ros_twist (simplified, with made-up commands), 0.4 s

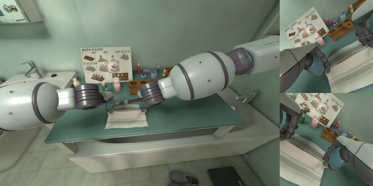R 634 -64 62, 2 0 -100, 100 -3 2, 0, tips 20 46 153, 30 64 155, 6 63 154. L 640 127 62, 2 0 -100, -100 4 -2, 0, tips 22 -46 153, 30 -67 155, 6 -65 154. Base. Head -6 41. Camera 238 -8 535, 75 -7 -66, -10 -100 0

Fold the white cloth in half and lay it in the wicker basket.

right_twist: {linear: {x: -0.002, y: -0.002, z: 0.046}, angular: {x: 0.00, y: 0.00, z: 0.03}}
right_gripper: {position: 0.000}
right_thumb: {thumb_x: 0.000, thumb_y: 0.000, thumb_z: 0.000}
right_index: {index_x: 0.000, index_y: 0.000, index_z: 0.000}
right_middle: {middle_x: 0.000, middle_y: 0.000, middle_z: 0.000}
left_twist: {linear: {x: -0.003, y: 0.000, z: 0.046}, angular: {x: 0.01, y: 0.00, z: 0.03}}
left_gripper: {position: 0.000}
left_thumb: {thumb_x: 0.000, thumb_y: 0.000, thumb_z: 0.000}
left_index: {index_x: 0.000, index_y: 0.000, index_z: 0.000}
left_middle: {middle_x: 0.000, middle_y: 0.000, middle_z: 0.000}
cmd_vel: {linear: {x: 0.000, y: 0.000}, angular: {z: 0.000}}
head: {pan: 0.00, tilt: 0.00}
